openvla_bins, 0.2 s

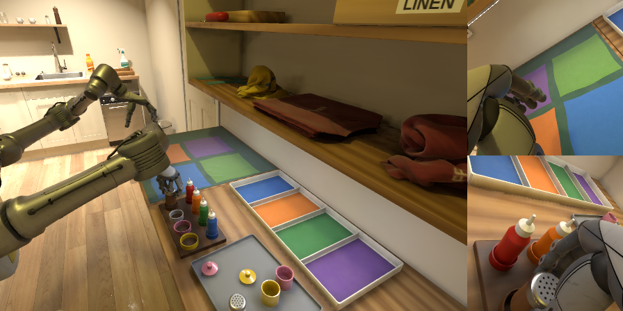R -251 145 1023, -1 89 46, 96 14 -25, 36, tips 14 22 134, 26 74 136, 6 75 135, -11 46 60. L -406 -146 1129, -2 89 46, -78 27 -56, 104, tips 9 10 133, 25 -112 135, 7 -113 135, -11 -113 131. Base. Camera 699, 2 -89 -46

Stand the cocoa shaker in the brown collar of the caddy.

128 130 128 128 128 128 52 128 128 128 128 128 128 128 127 128 128 128 128 128 128 128 128 128 128 255 128 128 128 128 128 128 128 128 128 128 128 128 128 128 128
